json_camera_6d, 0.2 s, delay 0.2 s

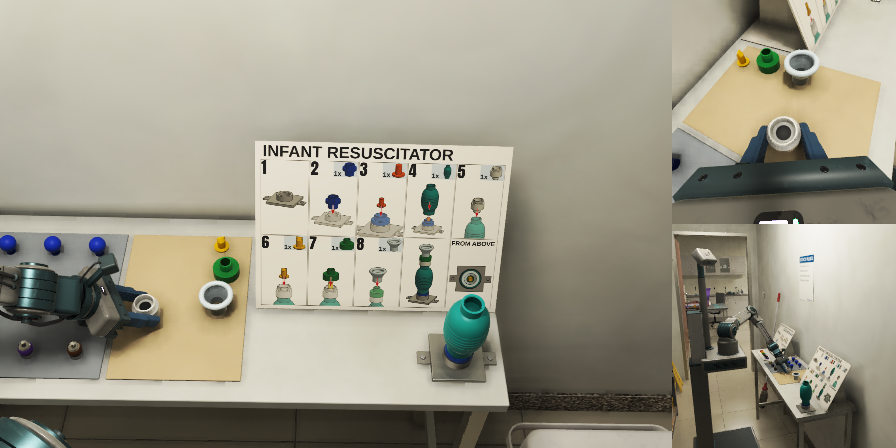R -323 144 1359, 57 20 80, 49 69 -53, 44. Camera 1188, 4 -63 -77
{"arm": {"position": [-0.323, 0.144, 1.359], "rotation": [0.661, -0.690, -0.295, 0.490, 0.694, -0.527], "gripper": 0.044}}

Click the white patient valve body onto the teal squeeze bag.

{"arm": {"position": [-0.309, 0.132, 1.341], "rotation": [0.670, -0.677, -0.303, 0.475, 0.705, -0.527], "gripper": 0.034}}
